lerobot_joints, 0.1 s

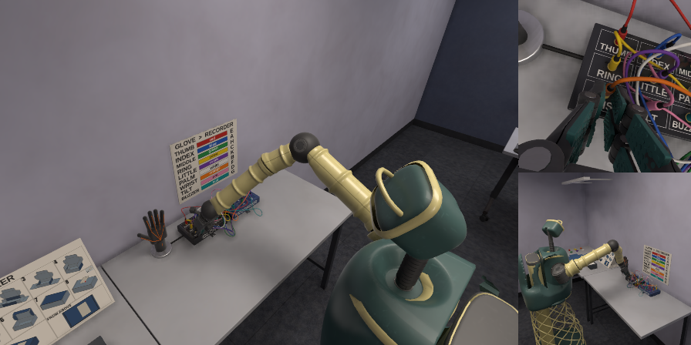R joints 114 5 36 85 -93 -34 83, 919 34 76, 50 2 -87, 4 -100 0, 11. Torso joints 655. Base. Camera -9 565 1152, 58 -58 -58, -70 -72 3
{"j1.pos": 114.1, "j2.pos": 4.6, "j3.pos": 35.8, "j4.pos": 85.2, "j5.pos": -92.6, "j6.pos": -34.0, "j7.pos": 82.6, "grip.pos": 10, "t1.pos": 655.1, "forward.pos": 0.0, "left.pos": 0.0, "turn_left.pos": 0.0}

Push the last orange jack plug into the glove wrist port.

{"j1.pos": 113.9, "j2.pos": 4.5, "j3.pos": 35.7, "j4.pos": 84.9, "j5.pos": -92.5, "j6.pos": -34.0, "j7.pos": 82.4, "grip.pos": 0, "t1.pos": 655.0, "forward.pos": 0.0, "left.pos": 0.0, "turn_left.pos": 0.0}
